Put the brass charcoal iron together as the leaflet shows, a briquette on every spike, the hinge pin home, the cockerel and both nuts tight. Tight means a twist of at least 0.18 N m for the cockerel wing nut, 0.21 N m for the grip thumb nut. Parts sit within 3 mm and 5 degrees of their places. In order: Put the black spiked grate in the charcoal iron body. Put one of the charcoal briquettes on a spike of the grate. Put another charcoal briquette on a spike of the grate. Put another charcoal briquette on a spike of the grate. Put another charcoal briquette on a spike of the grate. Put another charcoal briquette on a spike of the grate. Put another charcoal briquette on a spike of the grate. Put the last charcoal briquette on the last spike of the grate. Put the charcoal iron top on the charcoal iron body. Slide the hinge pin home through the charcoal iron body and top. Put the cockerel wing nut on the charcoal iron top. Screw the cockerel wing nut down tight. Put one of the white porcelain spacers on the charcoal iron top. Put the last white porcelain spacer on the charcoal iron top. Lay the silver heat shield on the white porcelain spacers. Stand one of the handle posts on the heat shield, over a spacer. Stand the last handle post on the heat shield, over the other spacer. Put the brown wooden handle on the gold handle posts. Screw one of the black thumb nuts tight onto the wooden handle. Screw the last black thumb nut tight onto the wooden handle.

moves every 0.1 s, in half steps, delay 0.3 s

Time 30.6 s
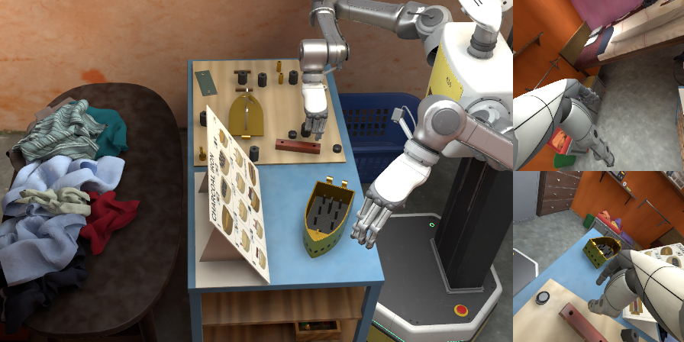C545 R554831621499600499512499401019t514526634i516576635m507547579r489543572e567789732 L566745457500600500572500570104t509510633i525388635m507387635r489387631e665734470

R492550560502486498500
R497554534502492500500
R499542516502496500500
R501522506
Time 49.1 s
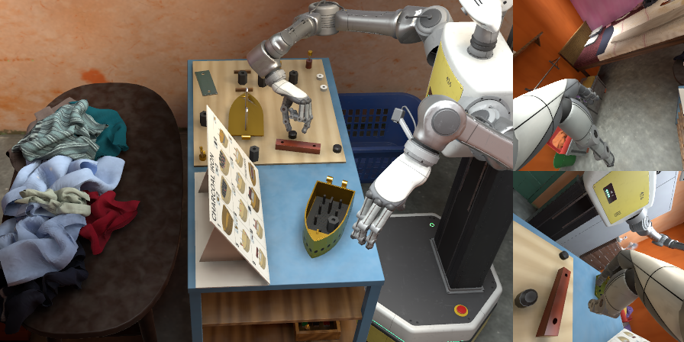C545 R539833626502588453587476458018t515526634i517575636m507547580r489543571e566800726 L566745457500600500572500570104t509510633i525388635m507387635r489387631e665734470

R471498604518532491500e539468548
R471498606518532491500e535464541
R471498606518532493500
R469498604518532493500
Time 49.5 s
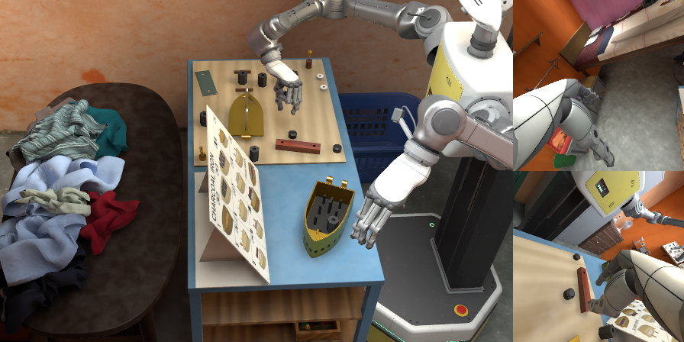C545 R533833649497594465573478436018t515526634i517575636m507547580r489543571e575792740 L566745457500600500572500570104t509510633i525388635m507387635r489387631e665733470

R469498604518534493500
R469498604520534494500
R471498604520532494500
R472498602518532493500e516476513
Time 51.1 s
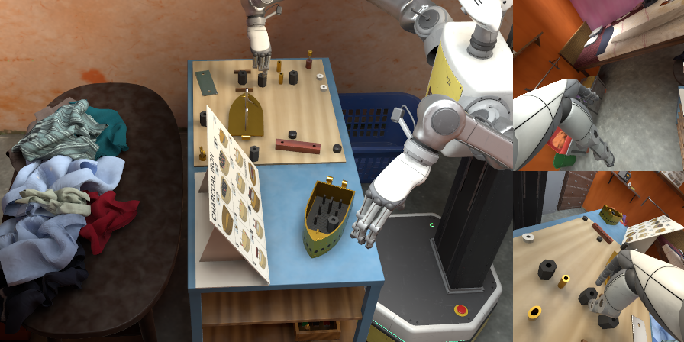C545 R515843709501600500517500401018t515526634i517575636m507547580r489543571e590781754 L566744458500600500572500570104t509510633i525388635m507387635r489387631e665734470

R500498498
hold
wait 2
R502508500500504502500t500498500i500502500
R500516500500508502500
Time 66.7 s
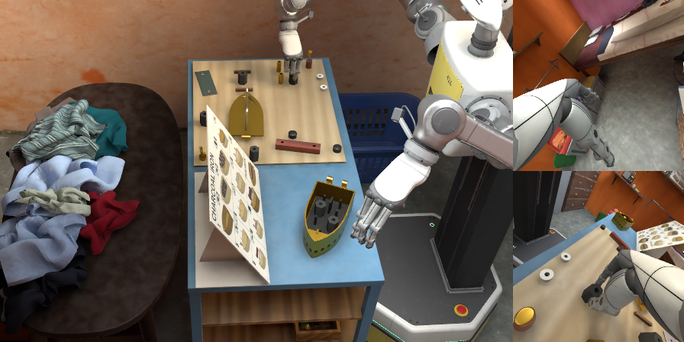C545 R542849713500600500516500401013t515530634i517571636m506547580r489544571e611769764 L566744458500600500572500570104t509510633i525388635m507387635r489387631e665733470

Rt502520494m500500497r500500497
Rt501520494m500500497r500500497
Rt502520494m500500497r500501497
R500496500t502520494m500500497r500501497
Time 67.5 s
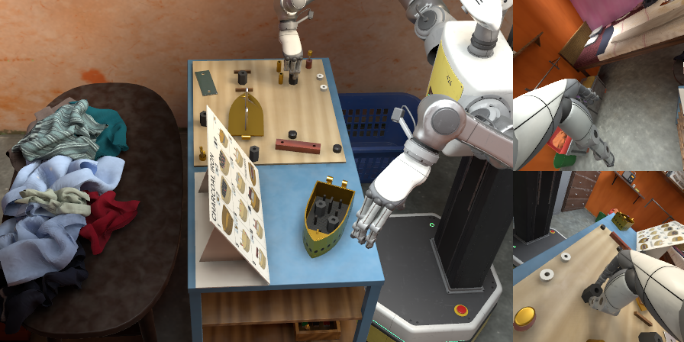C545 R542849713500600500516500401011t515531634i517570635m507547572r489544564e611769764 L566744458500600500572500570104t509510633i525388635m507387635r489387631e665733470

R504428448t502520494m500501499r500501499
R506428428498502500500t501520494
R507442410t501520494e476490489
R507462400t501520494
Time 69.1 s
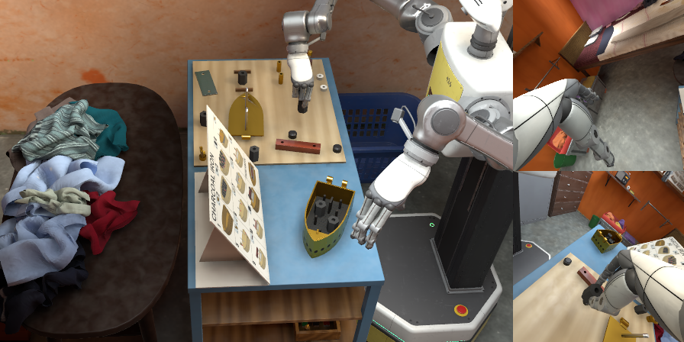C545 R546828647500600500514500401011t515531634i517570635m507548568r489546560e582774748 L566745457500600500572500570104t509510633i525388635m507387635r489387631e665734470

R506500395498502502500t501520494
R506500395t501520494e442520411
R508500396t501520494e447516408
R508500396t501520494e451512405
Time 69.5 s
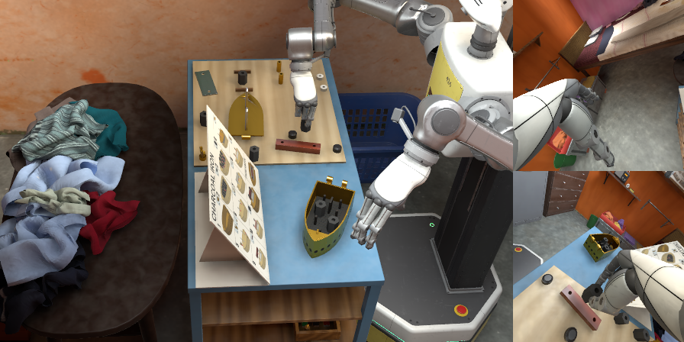C545 R547828625500600501514501401011t515531634i517570635m507548568r489546560e567780733 L566745457500600500572500570104t509510633i525388635m507387635r489387631e665734470

R508500396t501520494
R506498395498502500500t501520494
R506500395t501520494
R506500395498502502500t501520494
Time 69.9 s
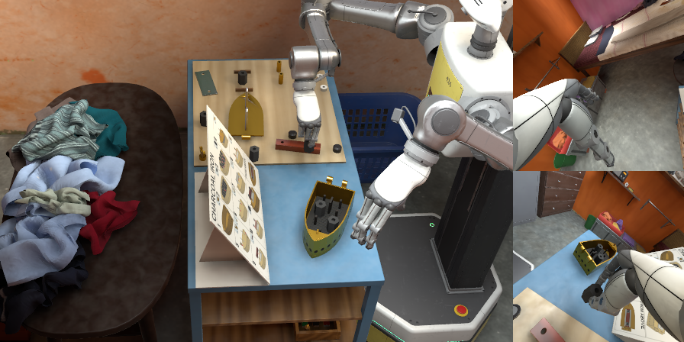C545 R548828603500600501513501401011t515532634i517570635m507548568r489546560e555783714 L566745457500600500572500570104t509510633i525388635m507387635r489387631e665734470

R508500398t501520494
R508500398t501520494
R506500397t501520494
R505500403498502502500t501520494
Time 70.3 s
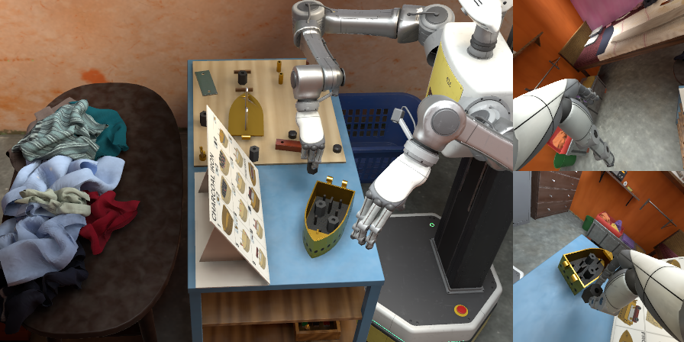C545 R549828580501600500512500401011t515532634i517570635m507548568r489546560e548784692 L566745457500600500572500570104t509510633i525388635m507387635r489387631e665734470

R506502420t501520494
R504508438t501520494
R501526462t501520494
R501540482t501520494
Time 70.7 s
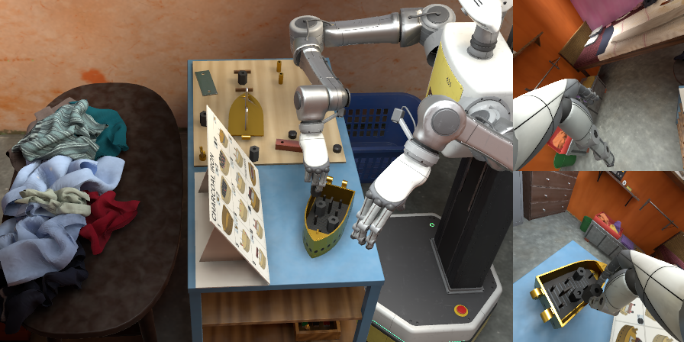C545 R551828559501600500512500401011t515532634i517570635m507548568r489546560e547785671 L566745457500600500572500570104t509510633i525388635m507387635r489387631e665734470

R501530494t500520494
Rt500520494
R502500502t500520494
Rt500520494
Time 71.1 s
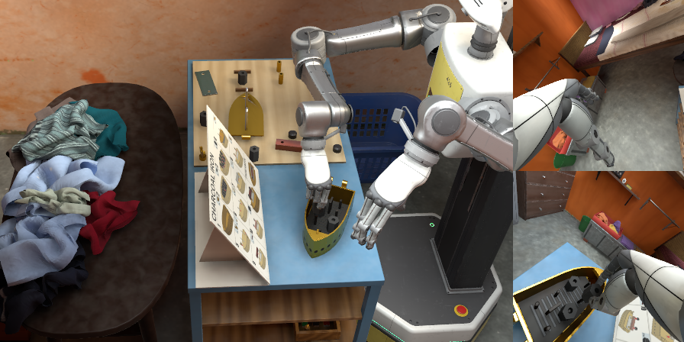C545 R551833549500600500511500401011t515532634i517570635m507548568r489546560e548788662 L566745457500600500572500570104t509510633i525388635m507387635r489387631e665734470

Rt500520494
Rt500520494
R501498504t500520494
Rt500520494
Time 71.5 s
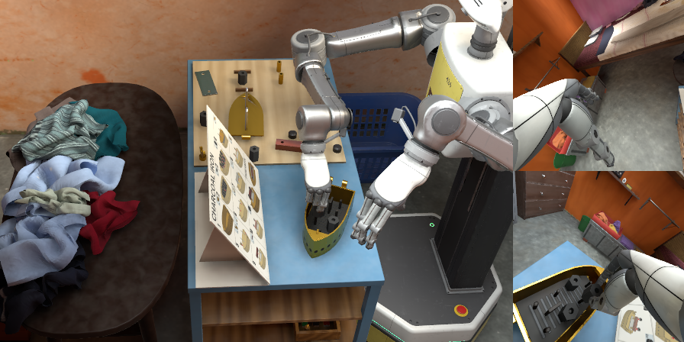C545 R551834548500600499511500401011t515532634i517570635m507548568r489546560e548789661 L566745457500600500572500570104t509510633i525388635m507387635r489387631e665734470

R501498504t500520494
Rt500520494
Rt500520494
Rt500520494
R502500502t500520494
R502504502500496500500t500520494
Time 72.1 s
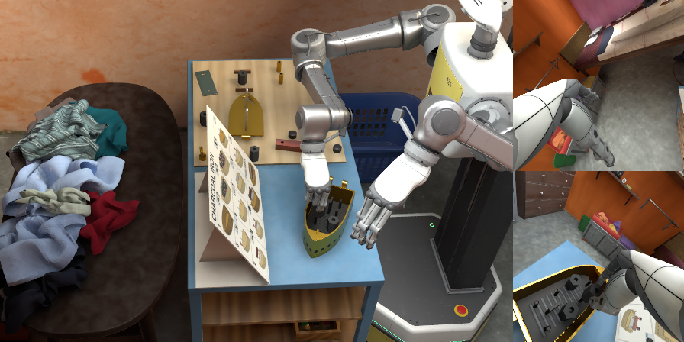C545 R551834549500600499511499401011t515532634i517570635m507548568r489546560e548789662 L566745457500600500572500570104t509510633i525388635m507387635r489387631e665734470

R502510502t500520494
R504514503t500520494
R504520503t500520494e502508500
R502528502t500520494
R500532502500500502500t500520494
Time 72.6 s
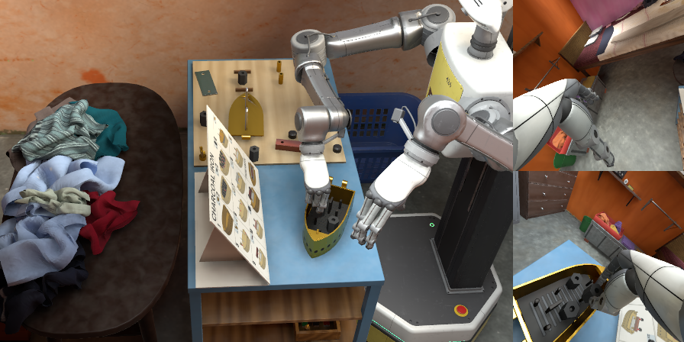C545 R551836549500600500513500401011t515532634i517570635m507548568r489546560e548790662 L566745457500600500572500570104t509510633i525388635m507387635r489387631e665734470

R502534502t500520494
R504526503t500520494
R504518503t500520494
R502508502t500520494
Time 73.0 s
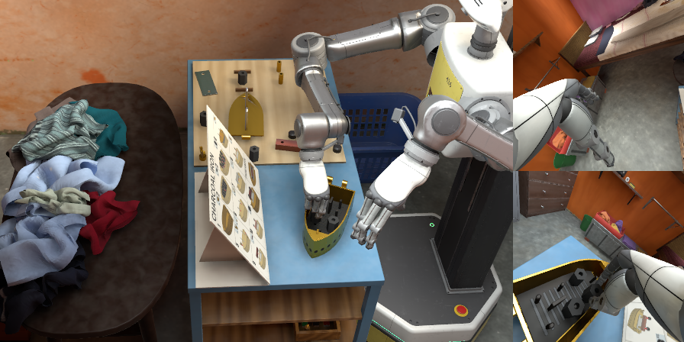C545 R551842549500600500513500401011t515532634i517570635m507548568r489546560e548792662 L566745457500600500572500570104t509510633i525388635m507387635r489387631e665734470

Rt500520494
Rt500520494
Rt500520494
Rt500520494
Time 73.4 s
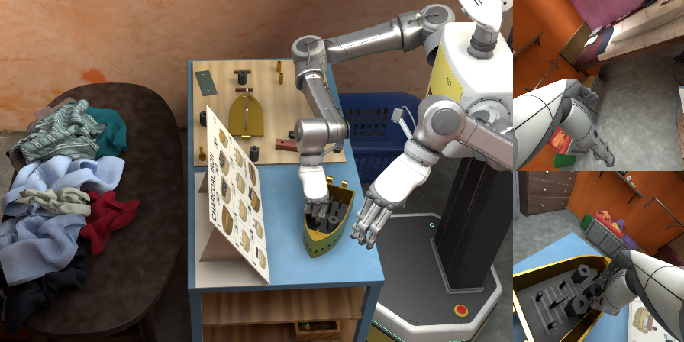C545 R551846549499600500513500401011t515532634i517570635m507548568r489546560e549795662 L566745457500600500572500570104t509510633i525388635m507387635r489387631e665734470

Rt500510497i502490497
Rt500501500i500499500
Rt500499500i500501500
hold
Rt500499500i500501500
hold
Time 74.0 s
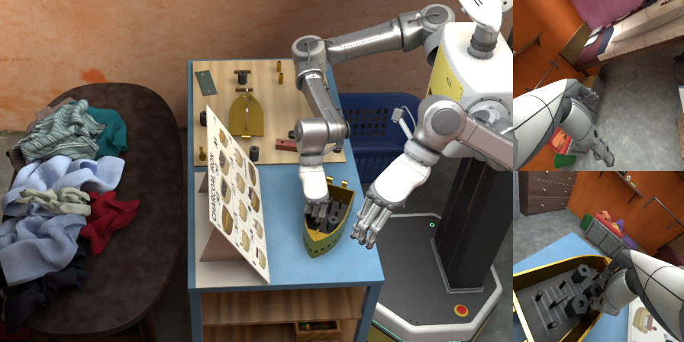C545 R551846549499600500513500401013t515530634i517571635m507548568r489546560e549795662 L566745457500600500572500570104t509510633i525388635m507387635r489387631e665734470

Rt500498500i500502500
hold
Rm500500502r500499502
Rm500499506r500499505
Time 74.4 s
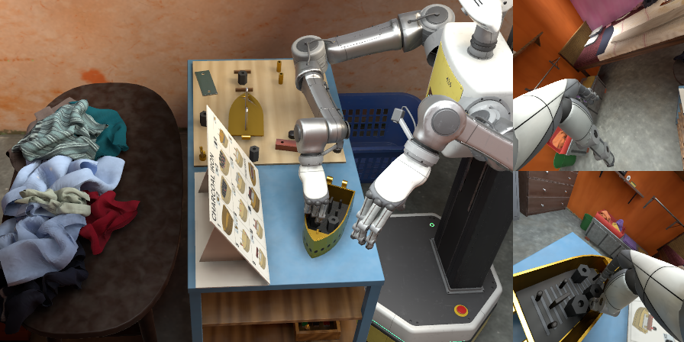C545 R551846549499600500513500401015t515529634i517572636m507548568r489546560e549795662 L566745457500600500572500570104t509510633i525388635m507387635r489387631e665734470

R502484502m500498508r500497507
R502460502m500498505r500498507
R501438506m500499504r500499506
R497428516500502500500
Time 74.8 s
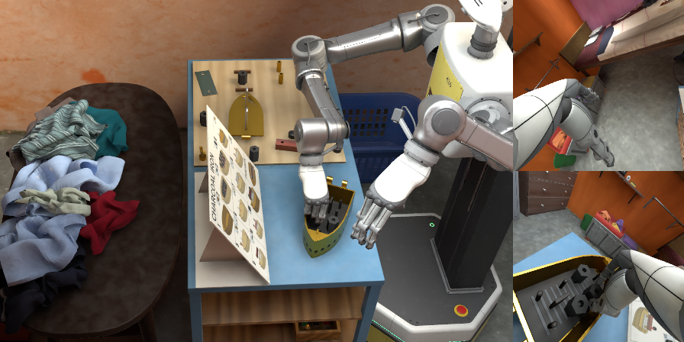C545 R551846549499600500513500401017t515528634i517574636m507547572r489545564e549795662 L566745457500600500572500570104t509510633i525388635m507387635r489387631e665734470

R489440537500506500500m500500502
R480468561500512500500m500501502
R470492582500516498500
R461498596500520498500
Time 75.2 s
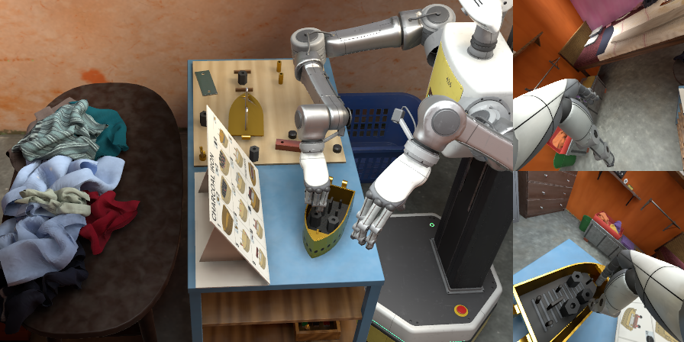C545 R550833551499600499512499401016t515528634i517574636m507545577r489543571e548789663 L566745457500600500572500570104t509510633i525388635m507387635r489387631e665734470

R455498603500522500500m500501502e506496595
R453500605500522500500
R449498602500522498500
R448500600502522498500
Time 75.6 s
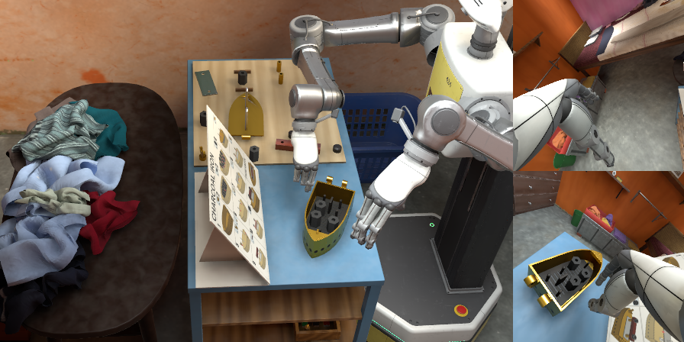C545 R543831568499600499499499400017t515527634i517574636m507546579r489543571e547788679 L566745457500600500572500570104t509510633i525388635m507387635r489387631e665734470

R444500597502520500500
R443498595502522500500
R439498594502522500500
R437500592502522500500
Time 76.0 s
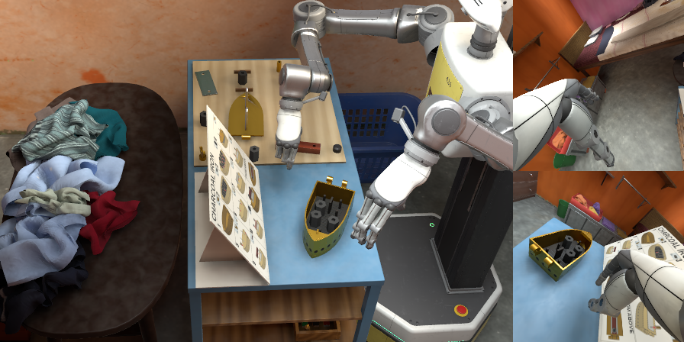C545 R532832589500600499483499401017t515527634i517574636m507547580r489543571e551787699 L566745457500600500572500570104t509510633i525388635m507387635r489387631e665734470

R434498589500522500500
R432498587500522500500
R430498586500522500500e519484538
R426498585500522500500
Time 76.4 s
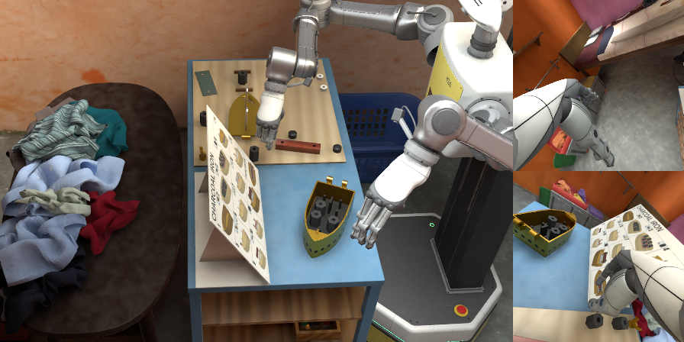C545 R519831609500600500468500405017t515527634i517574636m507547580r489543571e556786714 L566745457500600500572500570104t509510633i525388635m507387635r489387631e665734470

R423498583502522500500
R421498580502522500500
R420498576500522500500
R418498578500522502500
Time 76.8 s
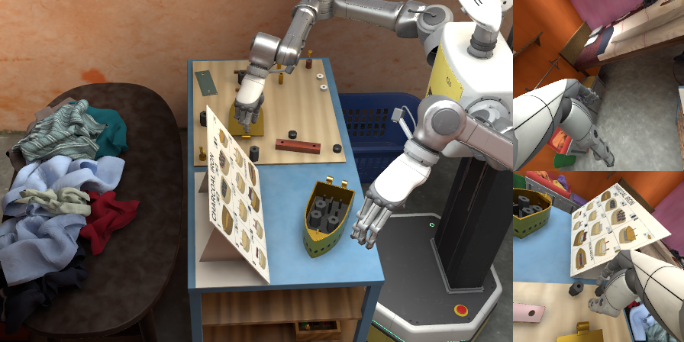C545 R503832626500600499453500412017t515527634i517574636m507547580r489543571e561783723 L566745457500600500572500570104t509510633i525388635m507387635r489387631e665734470

R416500573502522502500
R415498571502522502500
R421510560502520502500
R438532547500516502500
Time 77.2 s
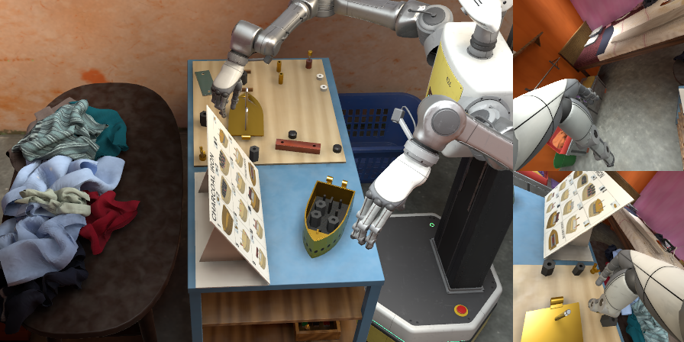C545 R486831642501600500440500420017t515527634i517574636m507547580r489543571e562782726 L566745457500600500572500570104t509510633i525388635m507387635r489387631e665734470

R457550530502510502500
R476552518502506502500e493522482
R493540507
hold
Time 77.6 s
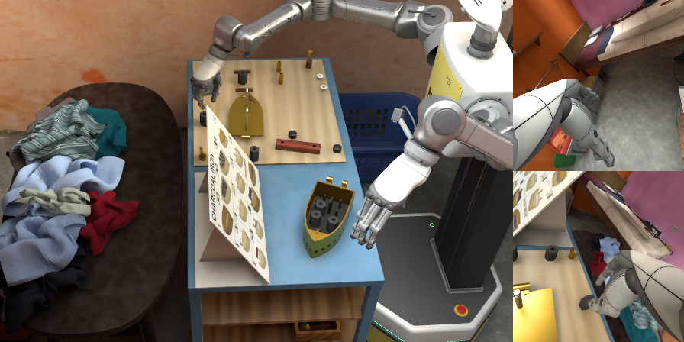C545 R471836654501600500430500429017t515527634i517574636m507547580r489543571e560784723 L566745457500600500572500570104t509510633i525388635m507387635r489387631e665734470

R504504501
hold
hold
hold
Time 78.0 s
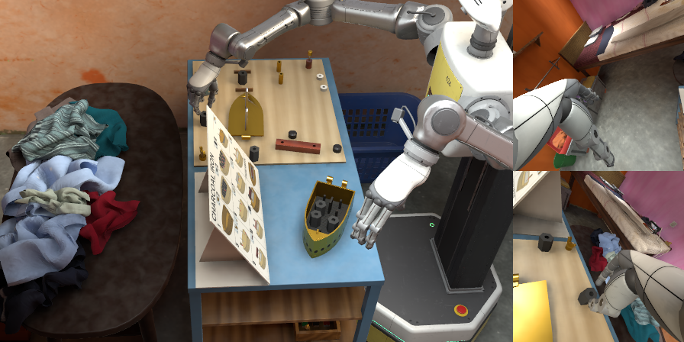C545 R468843655500600500429500430017t515527634i517574636m507547580r489543571e560787721 L566745457500600500572500570104t509510633i525388635m507387635r489387631e665733470

R502498500
hold
hold
R502498500
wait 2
R502506502500504500500t500498500i500501500
R502516502498506500500t500497500i500502500
R502526502
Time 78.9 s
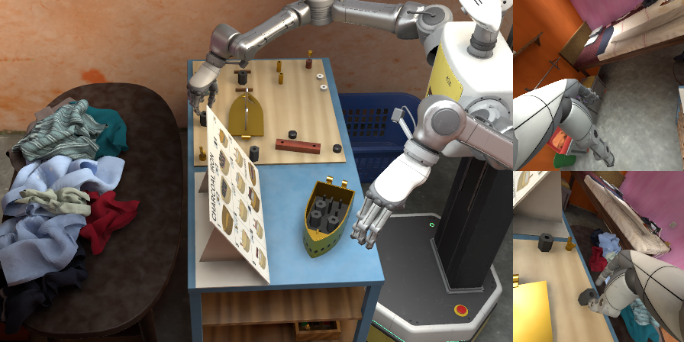C545 R468843655500600500429500430017t515527634i517574636m507547580r489543571e560787721 L566745457500600500572500570104t509510633i525388635m507387635r489387631e665734470

R501530504500502500500
R502520502i499501500
hold
hold
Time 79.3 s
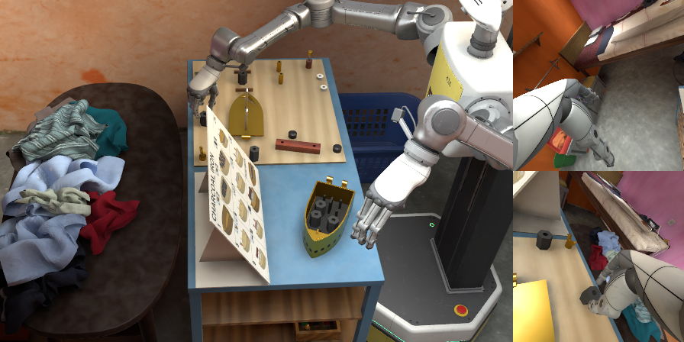C545 R468847655500600500427500432020t514525634i517576636m507547581r489543571e560789721 L566745457500600500572500570104t509510633i525388635m507387635r489387631e665734470

R504498503
Rt500502500i500498500
Rt501505500i500494500
Rt501505500
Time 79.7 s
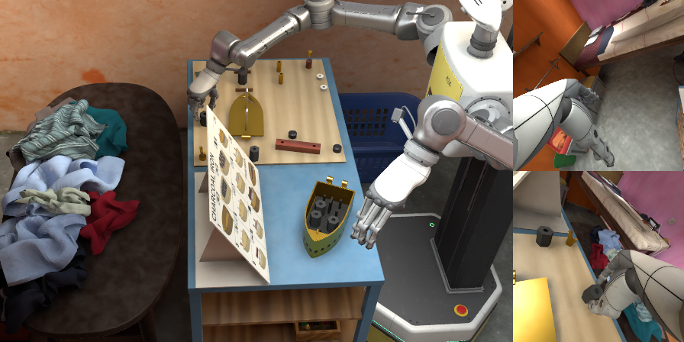C545 R468849655500600500427500432021t514525634i516577636m507547581r489543571e560791720 L566745457500600500572500570104t509510633i525388635m507387635r489387631e665734470

Rt501505500i500494500
Rt500504500i500494500
Rt500503499i500495499m500500499
Rt501511497i502488496m500500497r500500498
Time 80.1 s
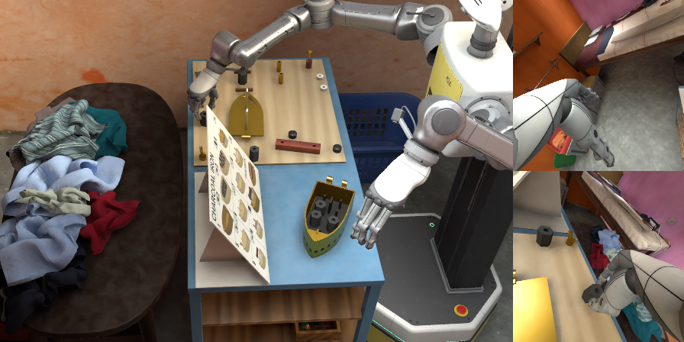C545 R468849655500600500427500432014t515529634i516571636m507547581r489543571e560791720 L566745457500600500572500570104t509510633i525388635m507387635r489387631e665734470

Rt501518494i503482493m500500496r500500497
Rt502520494i503482494r500500497
Rt502521494i503481494m500500497r500500497
Rt502520494m500500497r500500497
Rt502520494m500500497r500500497
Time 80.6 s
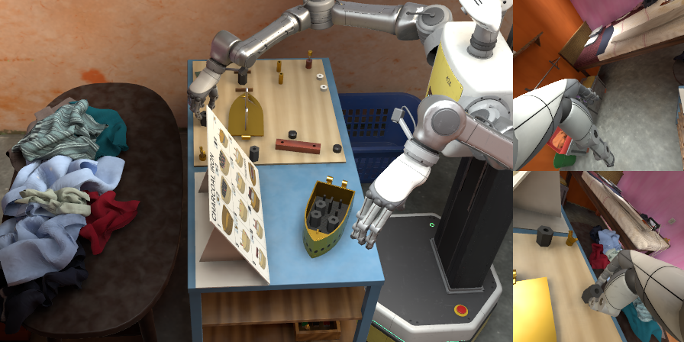C545 R468849655500600500427500432012t515530634i517569635m507547578r489544569e560791720 L566745457500600500572500570104t509510633i525388635m507387635r489387631e665734470

R502496502t502520494m500500497r500501497
R502488500t501520494m500500497r500501497
R504476499t501520494m500500497r500501497
R512456492t501520494m500500497
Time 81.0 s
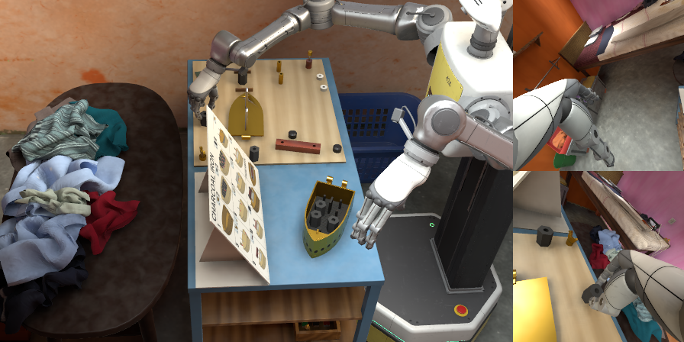C545 R468849655500600500427500432011t515531634i516569635m507547574r489544565e560791720 L566745457500600500572500570104t509510633i525388635m507387635r489387631e665734470

R522438482t501520494m500500497r500501498
R537426467500502500500t501520494m500501498
R552428451t501520494r500502499
R563442437498502500500t501520494m500501499e496472501
